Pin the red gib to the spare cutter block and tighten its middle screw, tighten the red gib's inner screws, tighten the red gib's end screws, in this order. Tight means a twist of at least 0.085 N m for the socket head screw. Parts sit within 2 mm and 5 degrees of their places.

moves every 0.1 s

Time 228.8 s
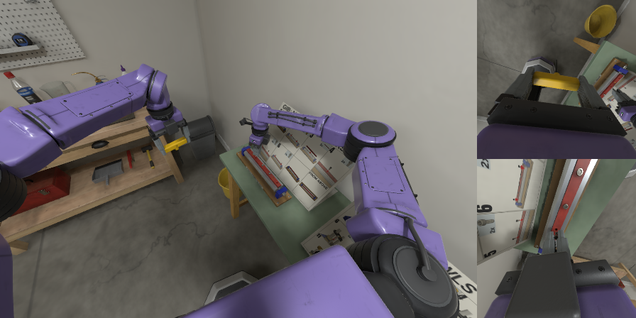C550 R521645383500600499452499412008e580572327 L443603353500600500574500567083e412545276

R500501500
hold
hold
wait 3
R500502500
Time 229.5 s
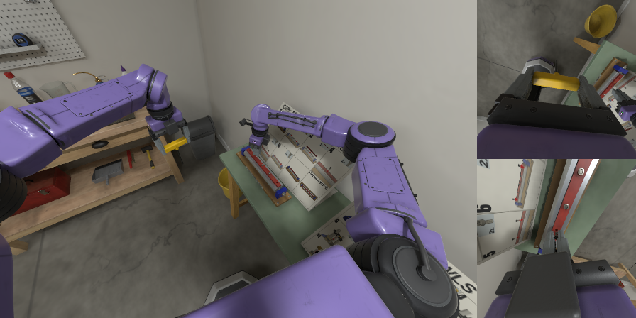C550 R521645383500600499452499412008e580572327 L443603353500600500574500567083e412545276

R499505500
R500507500
R500506500
R501505500
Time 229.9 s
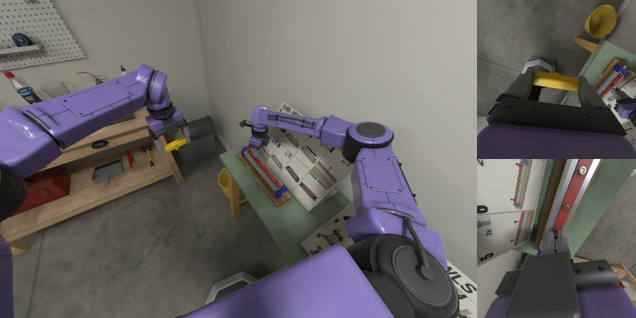C550 R521647383500600499452499412008e580573327 L443603353500600500574500567083e412545276

R500504500
R500504500
R499504500
R500504499
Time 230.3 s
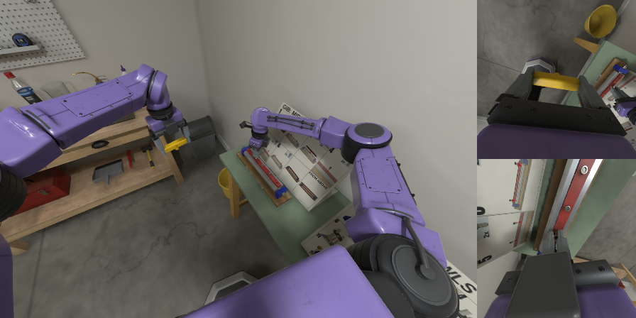C550 R521649383500600499452499412008e579574327 L443603353500600500574500567083e412545276

R500504499
hold
hold
R500500500
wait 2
